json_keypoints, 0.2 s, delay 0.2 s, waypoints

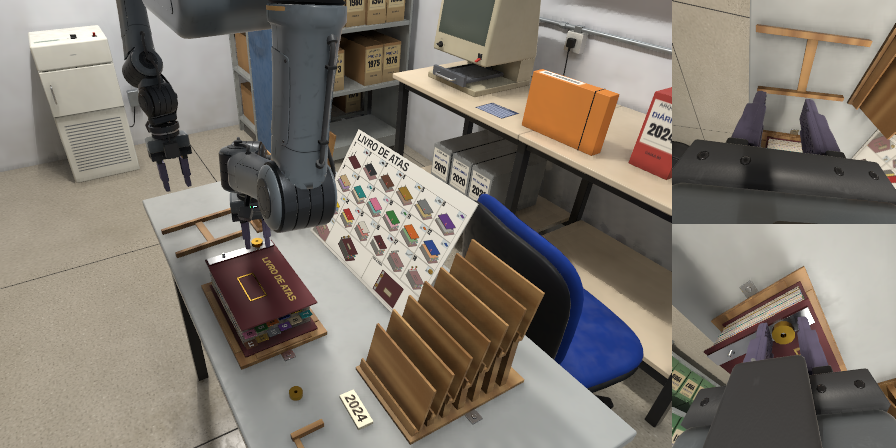R 48 77 110, 0 0 -100, 95 -31 0, 33. L -60 333 163, 0 -15 -99, 100 0 0, 41. Base. Camera -231 -797 773, 40 72 -57, 88 -48 0
{"right": {"points": [47.9, 77.3, 230.3, 23.4, 85.6, 110.2, 73.5, 69.2, 110.4]}, "left": {"points": [-59.8, 350.5, 281.7, -29.3, 332.9, 163.0, -90.6, 333.1, 163.0]}, "base": [0.0, 0.0, 0.000]}

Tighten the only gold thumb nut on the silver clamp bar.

{"right": {"points": [48.4, 76.8, 230.3, 27.2, 61.7, 110.2, 69.6, 93.0, 110.4]}, "left": {"points": [-58.8, 350.8, 282.5, -28.3, 333.3, 163.7, -89.6, 333.4, 163.8]}, "base": [0.4, -0.3, 0.000]}
